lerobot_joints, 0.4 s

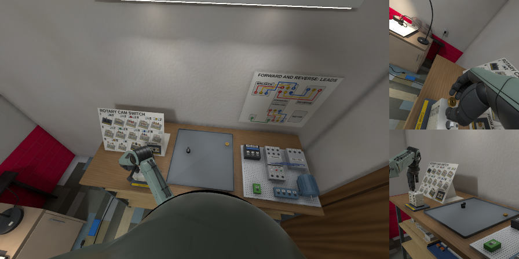R joints -45 7 98 18 -72 -31, 392 426 113, 0 0 -100, 24 97 0, 30, tips 19 32 148, 31 81 150, 8 81 150, -13 48 80. Torso joints 843. Base. Camera 103 16 952, 60 13 -79, 21 -98 0
{"j1.pos": -45.3, "j2.pos": 6.9, "j3.pos": 97.6, "j4.pos": 18.4, "j5.pos": -72.5, "j6.pos": -31.2, "grip.pos": 26, "thumb_x.pos": 19.0, "thumb_y.pos": 31.8, "thumb_z.pos": 148.2, "index_x.pos": 30.7, "index_y.pos": 80.7, "index_z.pos": 149.7, "middle_x.pos": 7.9, "middle_y.pos": 80.9, "middle_z.pos": 149.7, "ring_x.pos": -13.5, "ring_y.pos": 48.4, "ring_z.pos": 79.6, "t1.pos": 843.0, "forward.pos": 0.0, "left.pos": 0.0, "turn_left.pos": 0.0}

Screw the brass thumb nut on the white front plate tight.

{"j1.pos": -41.8, "j2.pos": 11.0, "j3.pos": 92.3, "j4.pos": 28.7, "j5.pos": -79.3, "j6.pos": -50.5, "grip.pos": 26, "thumb_x.pos": 19.2, "thumb_y.pos": 31.7, "thumb_z.pos": 148.2, "index_x.pos": 30.6, "index_y.pos": 80.7, "index_z.pos": 149.8, "middle_x.pos": 7.8, "middle_y.pos": 80.7, "middle_z.pos": 150.3, "ring_x.pos": -13.5, "ring_y.pos": 48.3, "ring_z.pos": 79.7, "t1.pos": 843.0, "forward.pos": 0.0, "left.pos": 0.0, "turn_left.pos": 0.0}
